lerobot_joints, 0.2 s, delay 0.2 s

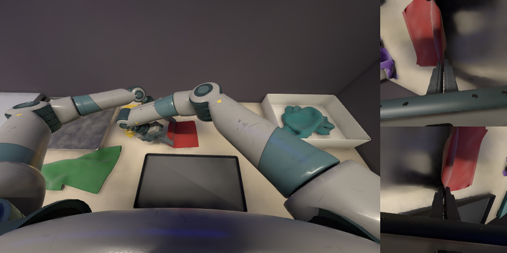R joints 74 -23 -113 65 -96 105 -88, 460 119 31, 0 -59 -81, 0 -81 59, 4. L joints 64 42 -87 92 97 -50 -141, 606 120 32, 0 -58 -81, 0 81 -58, 4. Torso joints 767. Base. Camera 128 5 680, 56 2 -83, 3 -100 0
{"right_j1.pos": 74.4, "right_j2.pos": -22.9, "right_j3.pos": -113.0, "right_j4.pos": 65.3, "right_j5.pos": -95.6, "right_j6.pos": 105.0, "right_j7.pos": -87.7, "right_grip.pos": 3, "left_j1.pos": 63.8, "left_j2.pos": 42.3, "left_j3.pos": -86.7, "left_j4.pos": 92.1, "left_j5.pos": 97.4, "left_j6.pos": -50.3, "left_j7.pos": -141.3, "left_grip.pos": 3, "t1.pos": 766.6, "forward.pos": 0.0, "left.pos": 0.0, "turn_left.pos": 0.0}

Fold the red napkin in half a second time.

{"right_j1.pos": 74.3, "right_j2.pos": -22.9, "right_j3.pos": -113.0, "right_j4.pos": 65.2, "right_j5.pos": -95.6, "right_j6.pos": 105.1, "right_j7.pos": -87.8, "right_grip.pos": 22, "left_j1.pos": 63.8, "left_j2.pos": 42.3, "left_j3.pos": -86.7, "left_j4.pos": 92.0, "left_j5.pos": 97.5, "left_j6.pos": -50.4, "left_j7.pos": -141.5, "left_grip.pos": 22, "t1.pos": 766.6, "forward.pos": 0.0, "left.pos": 0.2, "turn_left.pos": 0.0}
